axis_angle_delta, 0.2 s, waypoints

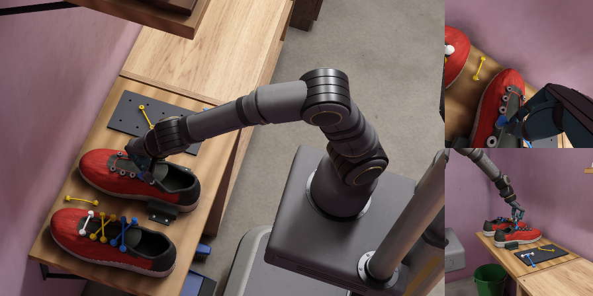R 486 103 111, -19 0 -98, 91 -37 -18, 0, tips 12 33 105, 14 45 106, 6 37 55. Base. Camera 217 901 1515, 7 -54 -84, -95 -30 11

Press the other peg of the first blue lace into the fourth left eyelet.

position: 0.0 -0.2 -0.4; gripper: 0.1; thumb: 0.1 0.9 -0.4; index: 0.2 -1.0 -0.4; middle: 0.0 0.0 0.0
base: 0.0 0.0 0.0
